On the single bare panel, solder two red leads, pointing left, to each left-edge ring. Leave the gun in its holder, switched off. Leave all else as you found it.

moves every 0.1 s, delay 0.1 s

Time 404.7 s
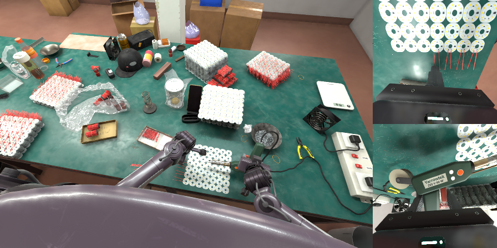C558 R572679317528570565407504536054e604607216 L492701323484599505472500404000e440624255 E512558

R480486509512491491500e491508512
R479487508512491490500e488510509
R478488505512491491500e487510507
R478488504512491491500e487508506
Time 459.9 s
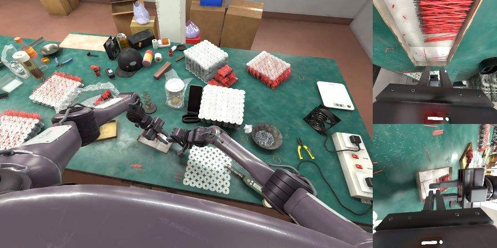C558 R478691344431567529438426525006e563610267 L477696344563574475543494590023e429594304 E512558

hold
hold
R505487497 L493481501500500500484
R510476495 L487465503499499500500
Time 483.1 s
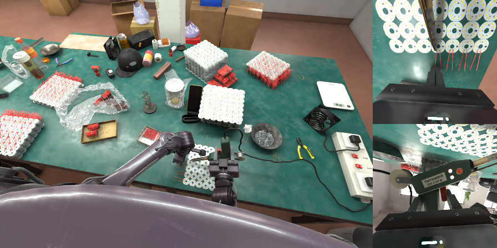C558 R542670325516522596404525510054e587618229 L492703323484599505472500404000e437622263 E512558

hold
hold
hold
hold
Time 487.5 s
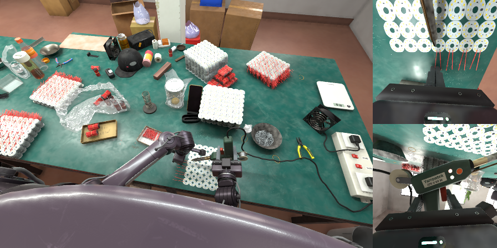C558 R544668325516522596404525510054e590617228 L492702323484599505472500404000e437622263 E512558

L496498501
hold
L498499500
hold
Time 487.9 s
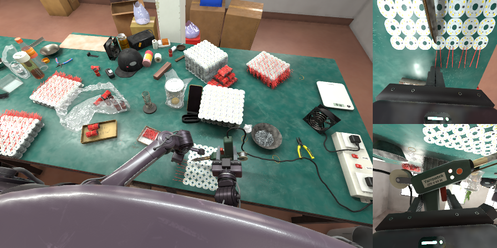C558 R544668325516522596404525510054e590617228 L491701324484599505472500404000e437622262 E512558

hold
hold
R499499500 L502499502
R499500501 L504498504
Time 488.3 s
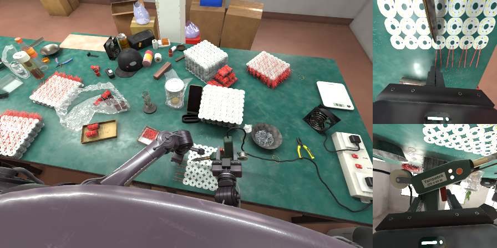C558 R544668325516522596404525510054e590617228 L490701324484599505472500404000e437622262 E512558

R499500502 L503499502
R499500501 L501501498
L500501497
R499499499
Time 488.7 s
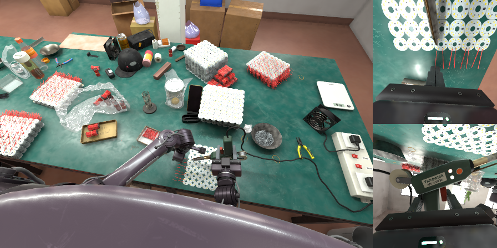C558 R544669326516522596404525510054e589617229 L492701325484599505472500404000e438622263 E512558

hold
hold
R499499499 L500500499
R496499498 L501501497
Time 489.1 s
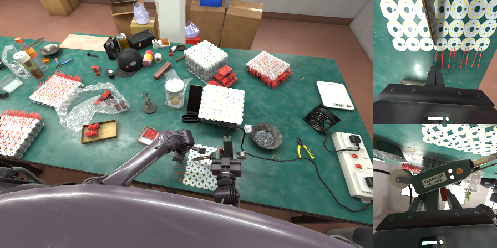C558 R544669326516522596404525510054e589617229 L492701325484599505472500404000e438622263 E512558

R494500496 L501502495500499500500
R495500497 L500502496
R497501499 L500502498
R499503499 L500501499
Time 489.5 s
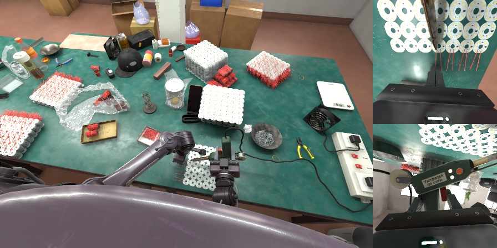C558 R542669325516522596404525510054e588618229 L492702324484599505472500404000e438622263 E512558

R500504499
R500502499
hold
hold
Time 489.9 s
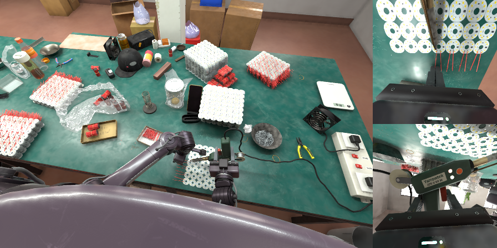C558 R542671325516522596404525510054e587618228 L492703323484599505472500404000e438622263 E512558

hold
hold
hold
hold
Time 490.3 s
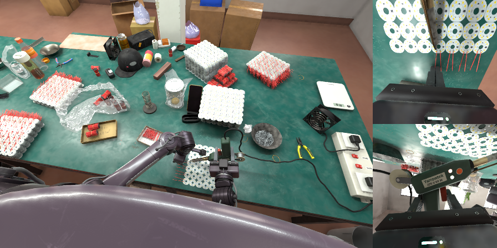C558 R542671325516522596404525510054e587618228 L492703323484599505472500404000e438622263 E512558

hold
hold
R500495499
R501491499 L500498500
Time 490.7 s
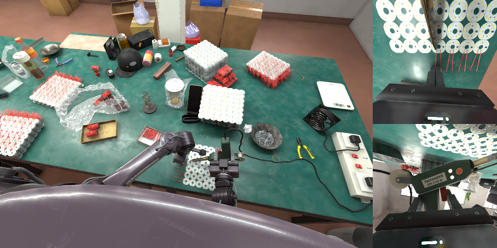C558 R542671325516522596404525510054e587618228 L492703323484599505472500404000e438622263 E512558

R501492499 L499496501
L498495503
R498499500 L498498500
R496500500 L499501497
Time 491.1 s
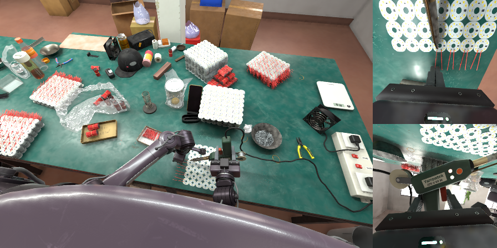C558 R543669325516522596404525510054e588617228 L492702324484599505472500404000e438622263 E512558

R497501499 L500502497
R498502499 L500502498
R499503499
R499504499
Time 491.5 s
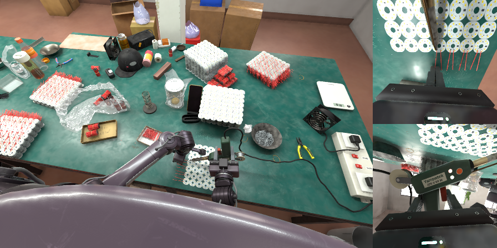C558 R542670325516522596404525510054e587618228 L492702324484599505472500404000e438622263 E512558

hold
Re501499504
hold
hold
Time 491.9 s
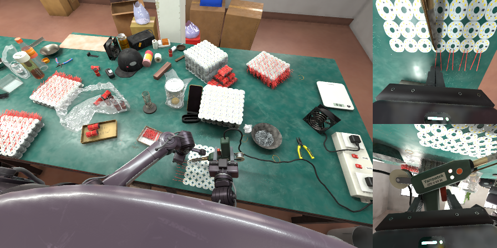C558 R542671325516522596404525510054e586618229 L492703324484599505472500404000e438622263 E512558

hold
hold
hold
hold
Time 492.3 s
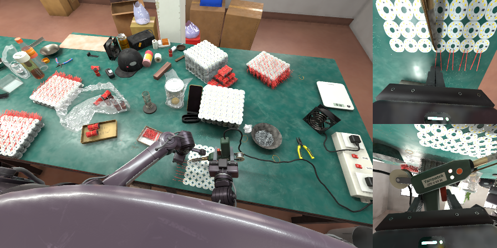C558 R542671325516522596404525510054e587618229 L492703324484599505472500404000e438622263 E512558

hold
R501495499
R502492498 L500498500
R503493499 L500497501
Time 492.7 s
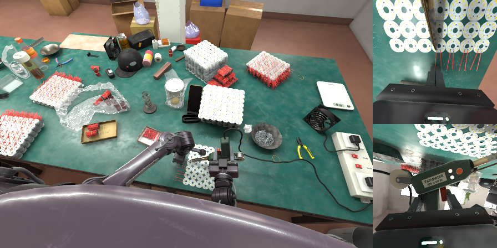C558 R542671325516522596404525510054e587618229 L492703324484599505472500404000e438622263 E512558

R502495499 L500496502
R500498499 L500498499
R498500499 L501500496
R497500499 L500502496
